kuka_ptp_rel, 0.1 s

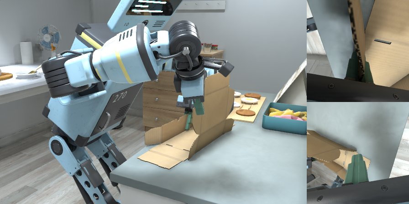R joints 139 60 -91 77 122 -94 7, 555 -362 217, 5 48 -87, 29 -84 -45, 0. L joints 113 30 -87 121 -93 73 -11, 386 17 18, -6 -34 -94, 98 -19 0, 3. Torso joints 354. Base. Camera 780 -1100 447, -42 87 -27, 90 44 1

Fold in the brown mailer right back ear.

R: PTP_REL {A1 -1.17, A2 -0.60, A3 0.10, A4 -2.69, A5 0.66, A6 -0.23, A7 -1.76}
L: PTP_REL {A1 0.01, A2 -1.07, A3 0.00, A4 -0.71, A5 -0.30, A6 0.04, A7 0.82}
L: GRIP(0.5)
